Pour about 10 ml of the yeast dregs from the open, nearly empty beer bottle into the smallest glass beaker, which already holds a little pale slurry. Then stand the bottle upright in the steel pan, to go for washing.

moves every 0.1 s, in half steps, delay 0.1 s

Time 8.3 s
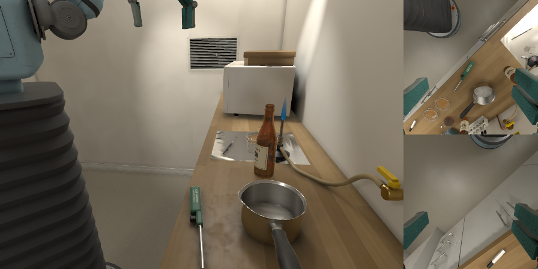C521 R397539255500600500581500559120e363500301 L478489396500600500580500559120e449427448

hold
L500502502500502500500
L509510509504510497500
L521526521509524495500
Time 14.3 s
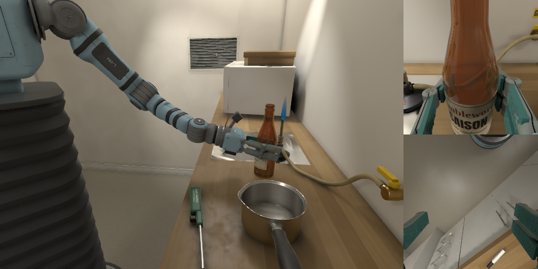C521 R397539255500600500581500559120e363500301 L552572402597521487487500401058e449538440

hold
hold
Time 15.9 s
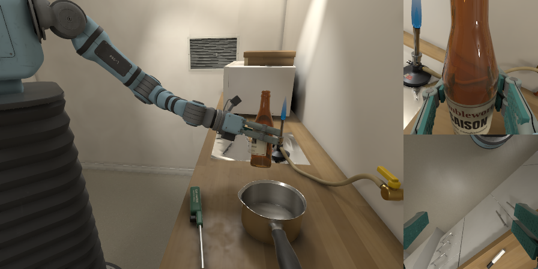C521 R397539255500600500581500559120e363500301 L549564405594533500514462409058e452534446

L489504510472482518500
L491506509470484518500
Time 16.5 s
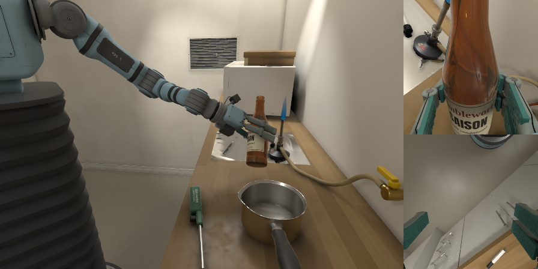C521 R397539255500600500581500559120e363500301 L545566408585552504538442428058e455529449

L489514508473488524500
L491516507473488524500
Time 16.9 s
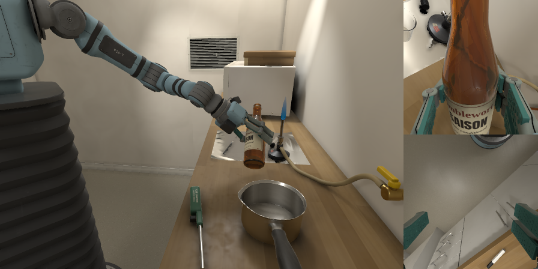C521 R397539255500600500581500559120e363500301 L544569409577564500552437443058e458524452

L491520505473492528500
L492520503473492528500
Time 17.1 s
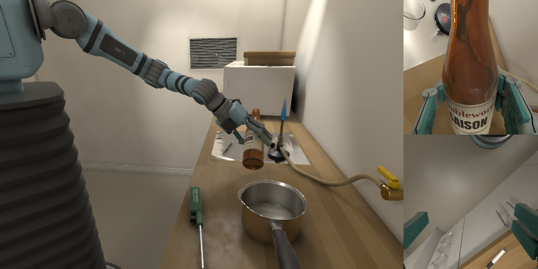C521 R397539255500600500581500559120e363500301 L543571410571570496560436452058e459521454

L492518503475494524500
L494516503479496521500
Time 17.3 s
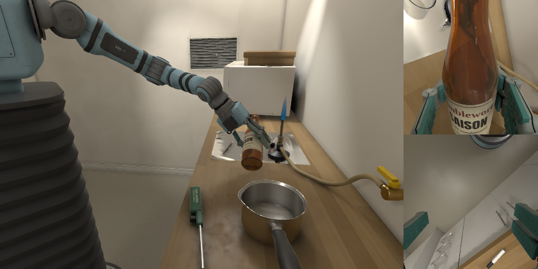C521 R397539255500600500581500559120e363500301 L542574410562577490569439462058e461519454

L494514503480496519500
L496512501482498517500
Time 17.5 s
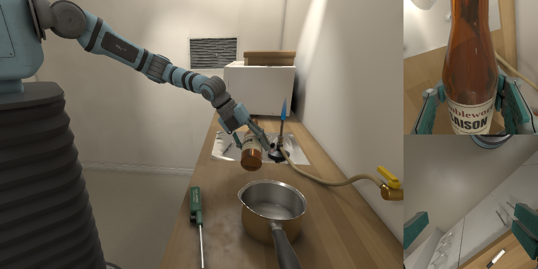C521 R397539255500600500581500559120e363500301 L541577411557581484574442468058e461518455

L496512501484498516500
L496512501486498516500
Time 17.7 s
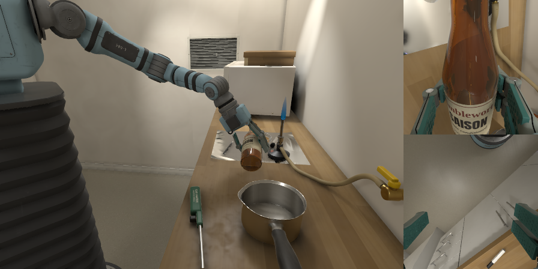C521 R397539255500600500581500559120e363500301 L541578411552583479578444472058e462517455

L496510501488498514500
L498508500491500509500
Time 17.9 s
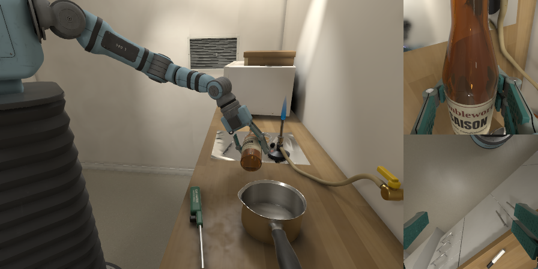C521 R397539255500600500581500559120e363500301 L541580411547585475582448476058e462517453

hold
hold
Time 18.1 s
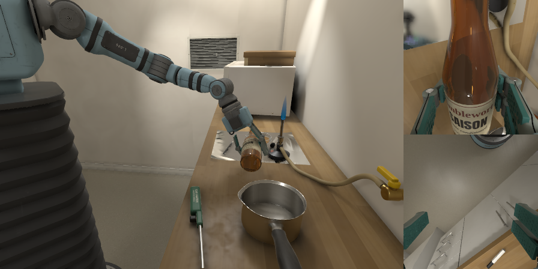C521 R397539255500600500581500559120e363500301 L541581410544585471584450477058e463518452

hold
hold
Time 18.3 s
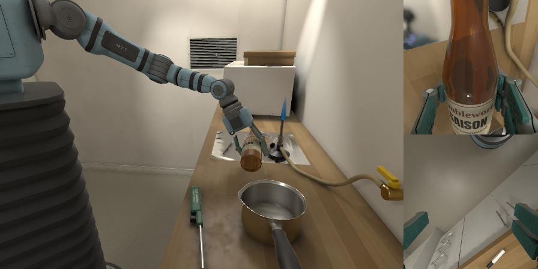C521 R397539255500600500581500559120e363500301 L541581410543585471584450478058e463518452

hold
L498496502
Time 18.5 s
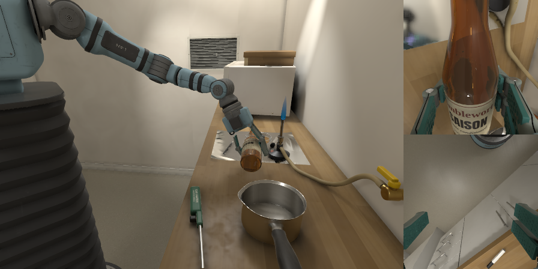C521 R397539255500600500581500559120e363500301 L541581410543585471584450478058e463518452

hold
hold
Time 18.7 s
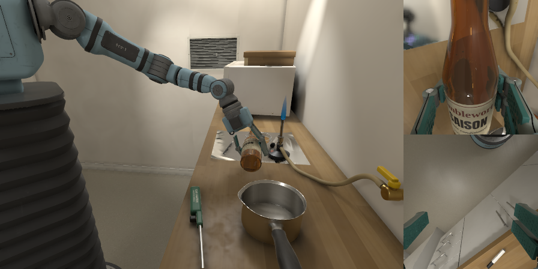C521 R397539255500600500581500559120e363500301 L541581411543585471584450478058e463518452

hold
hold
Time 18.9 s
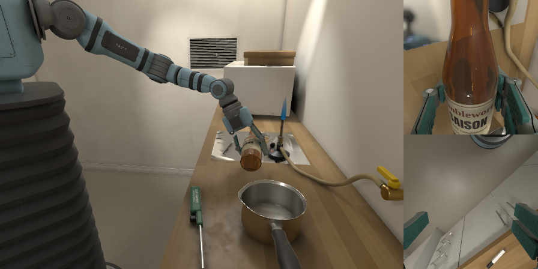C521 R397539255500600500581500559120e363500301 L541581411543585471584450478058e463517452

L498498498
hold
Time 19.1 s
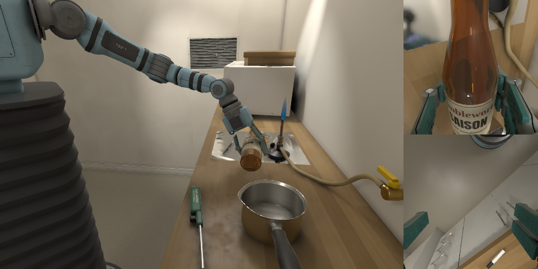C521 R397539255500600500581500559120e363500301 L541581411543585471584450478058e463517452

hold
hold
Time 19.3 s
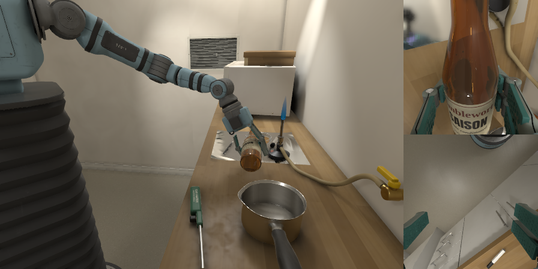C521 R397539255500600500581500559120e363500301 L541581411543585471584450478058e463518452

hold
hold
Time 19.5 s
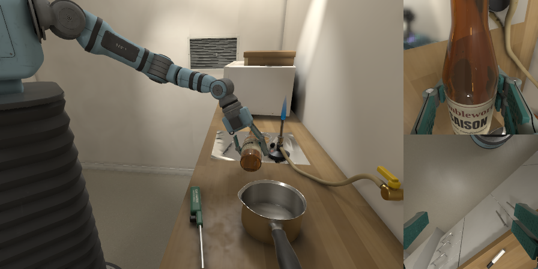C521 R397539255500600500581500559120e363500301 L541581411543585471584450478058e463518452

hold
hold
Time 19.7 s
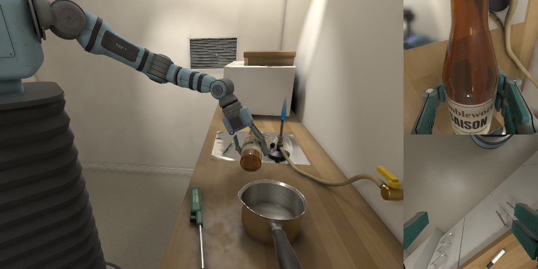C521 R397539255500600500581500559120e363500301 L541581411543585471584450478058e463518452

hold
hold
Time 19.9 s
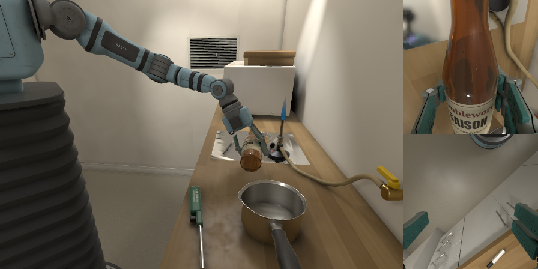C521 R397539255500600500581500559120e363500301 L541581411543585471584450478058e463518452

hold
hold
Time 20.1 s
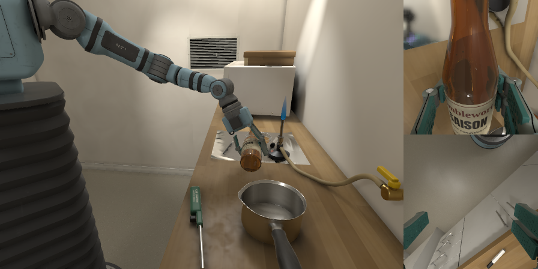C521 R397539255500600500581500559120e363500301 L541581411543585471584450478058e463518452

hold
hold
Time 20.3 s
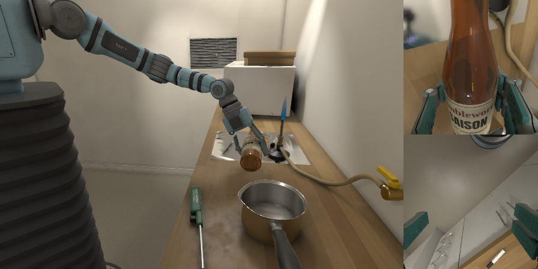C521 R397539255500600500581500559120e363500301 L541581411543585471584450478058e463518452

hold
hold
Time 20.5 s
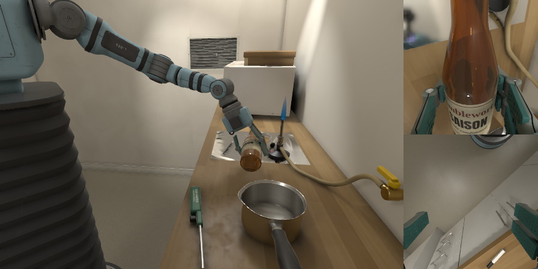C521 R397539255500600500581500559120e363500301 L541581411543585471584450478058e463518452

L497496490494500501500
L496494482490500503500
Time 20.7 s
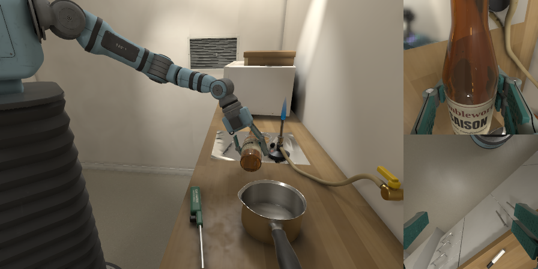C521 R397539255500600500581500559120e363500301 L541581411543585471584450478058e463518452

L496492484488500504500
L497492494488500504500
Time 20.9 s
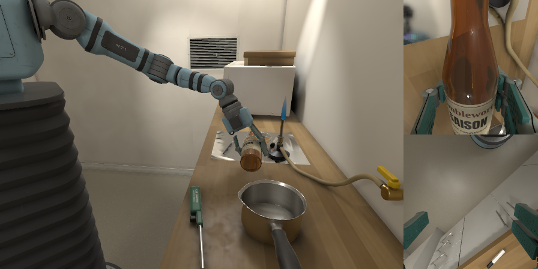C521 R397539255500600500581500559120e363500301 L540580409543585469584450479058e463518452

L498490500490500501500
L498488502490500501500
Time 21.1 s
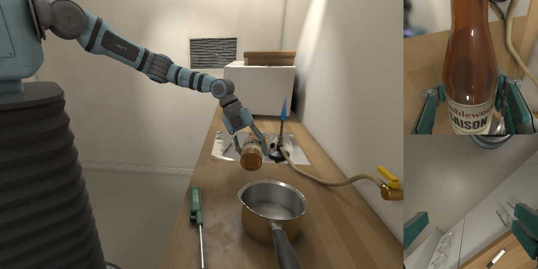C521 R397539255500600500581500559120e363500301 L540580408542584465585450481058e463517452

L498486502490500501500
L498488500490500503500
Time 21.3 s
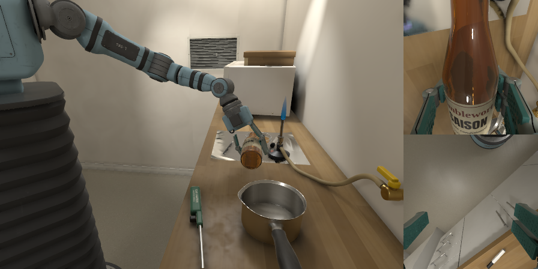C521 R397539255500600500581500559120e363500301 L540579408541583462585450483058e463516454

L500488500492500503500
L500490500494500503500
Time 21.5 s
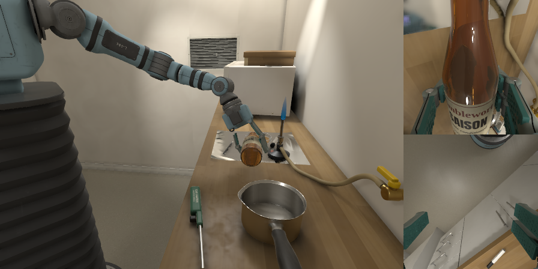C521 R397539256500600500581500559120e363500301 L540578408541582459585450485058e463515454

L500490502494500501500
L498492502494500501500
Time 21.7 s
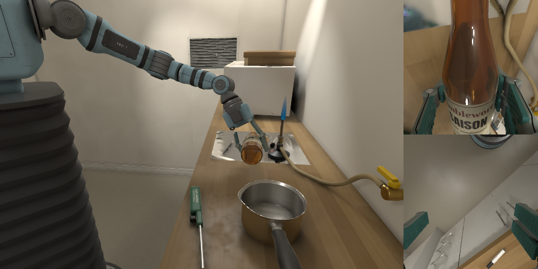C521 R397539255500600500581500559120e363500301 L540577408540581458586451486058e463515455

L498492502494500501500
L498492502496500501500
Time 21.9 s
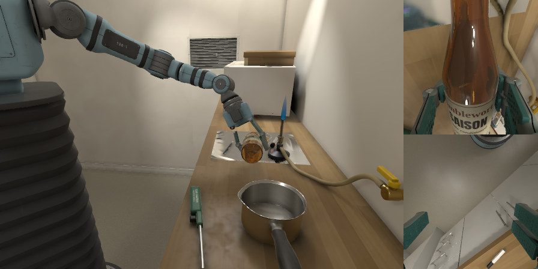C521 R397539255500600500581500559120e363500301 L540576408540580456586451487058e463514455

L498494500496500501500
L498496500
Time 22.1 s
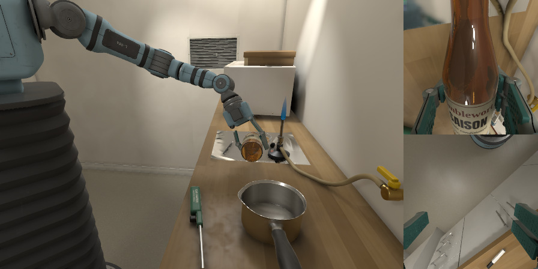C521 R397539255500600500581500559120e363500301 L540576409539580454586451488058e463513456

hold
hold
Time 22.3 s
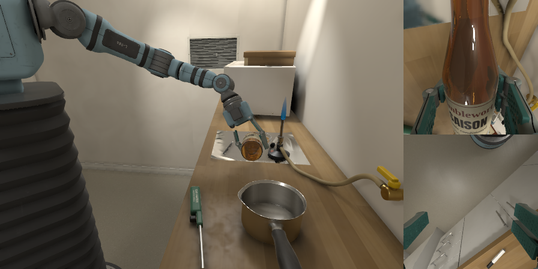C521 R397539255500600500581500559120e363500301 L540576409539579454586451489058e463513456

hold
hold
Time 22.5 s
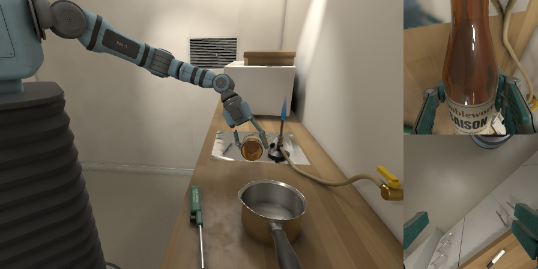C521 R397539255500600500581500559120e363500301 L540575409539579454586451488058e463513456

hold
hold
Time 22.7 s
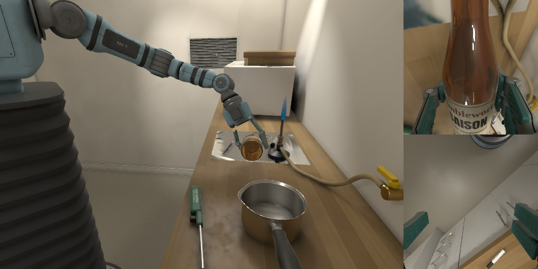C521 R397539255500600500581500559120e363500301 L540575409539579454586451488058e463513456

hold
hold
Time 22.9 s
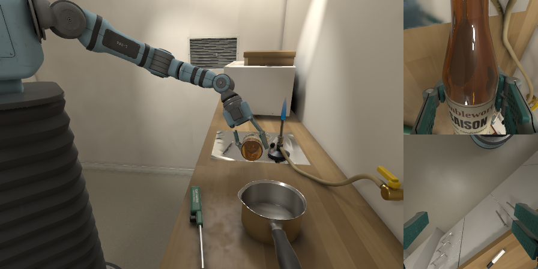C521 R397539255500600500581500559120e363500301 L540575409539579454586451488058e463513456

hold
hold
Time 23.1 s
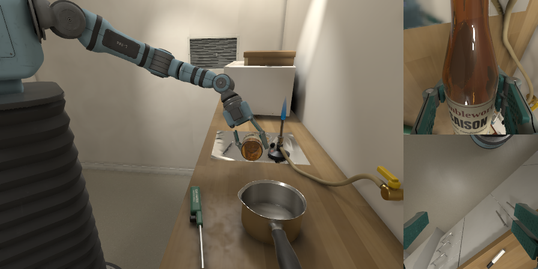C521 R397539255500600500581500559120e363500301 L540575409539579454586451488058e463513456

hold
hold
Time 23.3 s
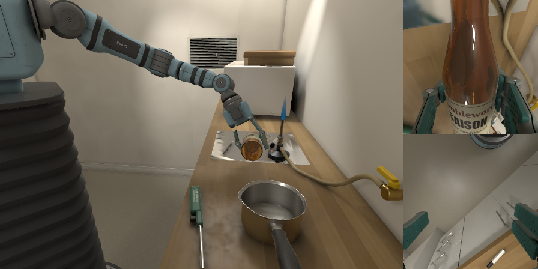C521 R397539255500600500581500559120e363500301 L540575409539579454586451488058e463513456

hold
hold
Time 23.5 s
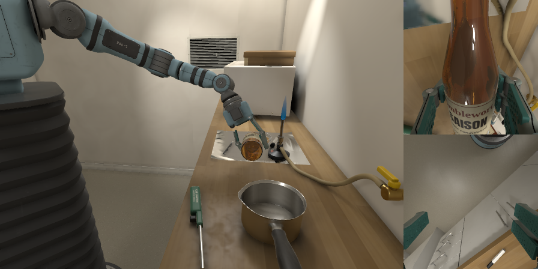C521 R397539255500600500581500559120e363500301 L540575409539579454586451488058e463513456

hold
hold
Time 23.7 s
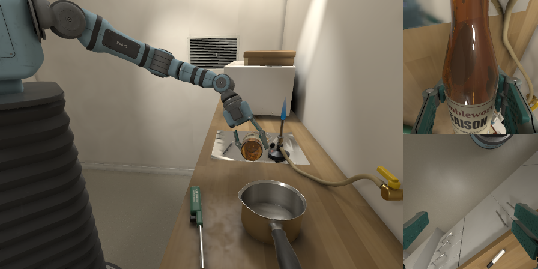C521 R397539255500600500581500559120e363500301 L540575409539579454586451488058e463513456

hold
hold
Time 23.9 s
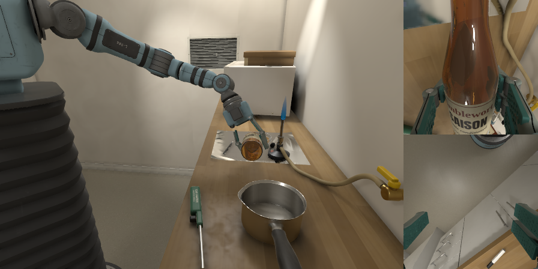C521 R397539255500600500581500559120e363500301 L540575409539579454586451488058e463513456

L498510498510500499500
L497522496522500495500
